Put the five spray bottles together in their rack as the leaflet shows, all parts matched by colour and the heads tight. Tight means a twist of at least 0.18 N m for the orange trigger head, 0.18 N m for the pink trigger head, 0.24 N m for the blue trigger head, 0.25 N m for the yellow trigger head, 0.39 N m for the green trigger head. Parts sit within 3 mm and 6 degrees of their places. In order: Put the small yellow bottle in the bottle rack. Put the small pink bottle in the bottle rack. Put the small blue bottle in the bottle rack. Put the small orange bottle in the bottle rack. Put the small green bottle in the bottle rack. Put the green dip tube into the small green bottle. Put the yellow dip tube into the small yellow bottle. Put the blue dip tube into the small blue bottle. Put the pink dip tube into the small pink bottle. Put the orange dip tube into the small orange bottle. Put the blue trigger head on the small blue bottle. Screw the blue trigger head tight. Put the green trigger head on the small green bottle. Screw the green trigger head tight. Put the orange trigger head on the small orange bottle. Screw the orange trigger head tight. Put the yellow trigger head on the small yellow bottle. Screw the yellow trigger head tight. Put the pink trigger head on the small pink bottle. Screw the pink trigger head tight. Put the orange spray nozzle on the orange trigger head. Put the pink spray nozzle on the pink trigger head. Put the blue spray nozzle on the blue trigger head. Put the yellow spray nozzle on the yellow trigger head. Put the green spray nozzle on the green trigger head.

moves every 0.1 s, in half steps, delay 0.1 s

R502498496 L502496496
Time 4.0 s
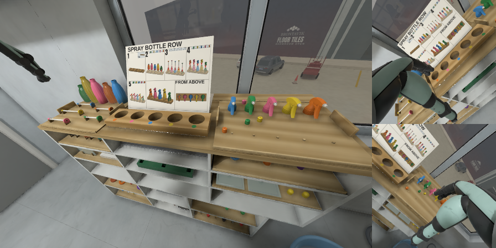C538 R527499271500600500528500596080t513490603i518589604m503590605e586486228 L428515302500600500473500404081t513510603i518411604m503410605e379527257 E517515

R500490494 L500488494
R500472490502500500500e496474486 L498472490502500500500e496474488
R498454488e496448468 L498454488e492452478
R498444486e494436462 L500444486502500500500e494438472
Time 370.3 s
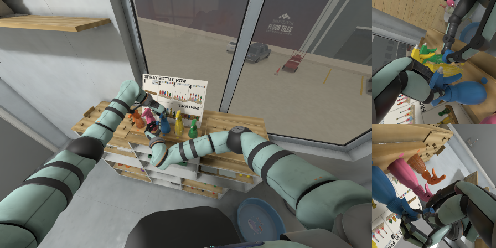C547 R468618356522500598403508522008t512528605i520548605m505550606e549587310 L472620373509594532403500525008t513472604i517451605m504451605e429586298 E494545

hold
R504500498 L504496498
R506500498
L504496496
hold
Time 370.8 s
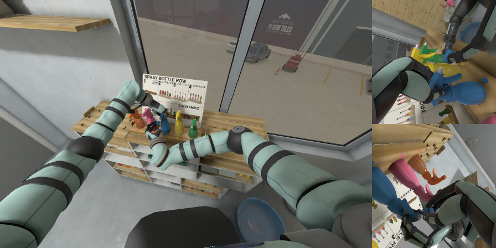C547 R468618356522500598403508522008t512528605i520548605m505550606e550588310 L473620373509594532403500525008t513472604i517451605m504451605e430586298 E494545

hold
R504496500500496500500
R508496504500490500500
R510494508500486500500
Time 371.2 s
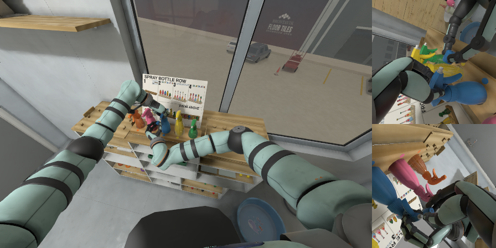C547 R469618356519500598402508519008t512528605i520548605m505550606e552586312 L473620373509594532403500525008t513472604i517451605m504451605e430586298 E494545

R512496508500486500500 L502496498
R510496508
R504496508
R502496506500498500500 L500496494
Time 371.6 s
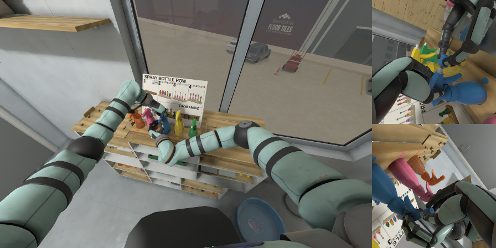C547 R470618358512500599401508512008t512528605i520548605m505550606e554583313 L473620373509594532403500525008t513472604i517451605m504451605e429586298 E494545

R502496506
R502496510t501511497 L500496494
R504496510t501512496i499496499m500491496 L500496494
R504496510t502514495i499495498 L500496492
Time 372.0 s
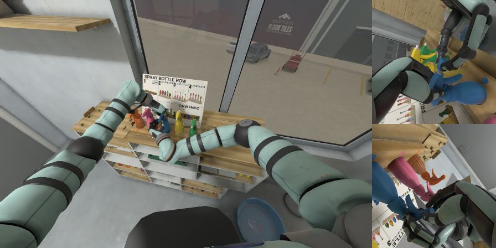C547 R470618360511500599401508511008t512528605i520548605m505550606e555583314 L473620373509594533403500525009t512472604i517451605m504450605e429586298 E494545

Rt502515495
R506496508
R506496508t501514495
R504498506 L498496494
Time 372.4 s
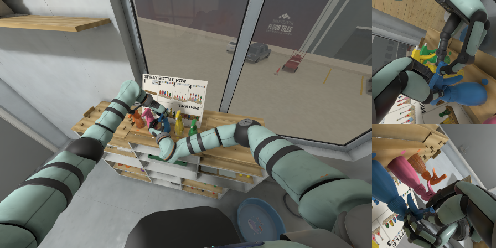C547 R470617361511500599401508511008t513529604i520548605m506550606e555582314 L473620373509594533403500525009t511472604i517451605m504450606e429587297 E494545

R504500506
R506498506
L500496494
R504496502e496490504 L500496496
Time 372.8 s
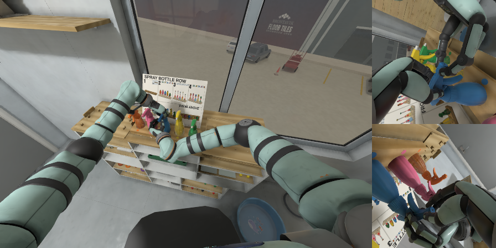C547 R470618361511500599401508511008t513529604i520549605m506550606e555582314 L473620373509594533403500525009t511472604i517451605m504450606e429587297 E494545

R502496496e496494502 L500496500t505472487i499520491m500511495
R502496494m499490495 L500496500t501490497i500507498m500504499
R502496494 Lt499500500i500499500m500499500
Rt500509497i499496499m499491496 Lt499501500
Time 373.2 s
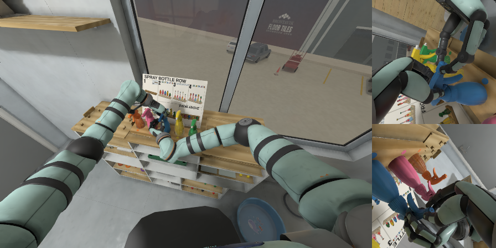C547 R470618361511500599401509511008t513529604i520549605m506550606e555582314 L473620373509594532403500525010t512473604i518450606m503450606e429586298 E494545

Rt500510497 Lt499501499i499499499m500498499
R500496498t500511497i499495499 Lt499502499i499498499m500498499
Rt500510498i499496499 Lt499505500i500495500m500494500
R502498498t500510497m499492497 L502496498t500511500i500489500m500490500
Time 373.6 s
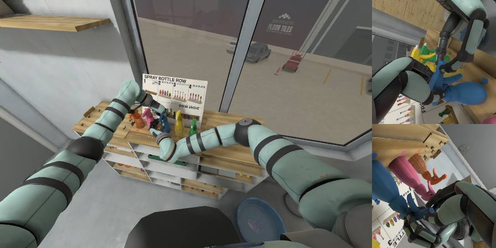C547 R470618361511500599401509511008t513528605i520548605m505550606e555582314 L473620373509594532403500525015t511475604i517448605m503447605e429586298 E494545

Lt501508500
Lt501505500i500495500
hold
hold
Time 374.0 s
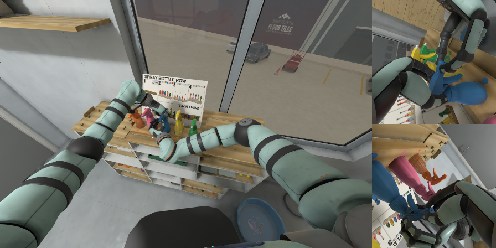C547 R470618361511500599401509511008t513528605i520548605m504550606e555582314 L473620373509594532403500525033t512484604i517438605m503438605e429586298 E494545

hold
R498496498500502500500
R496496498500504498500
R496498498502504496500
R496500496502504496500
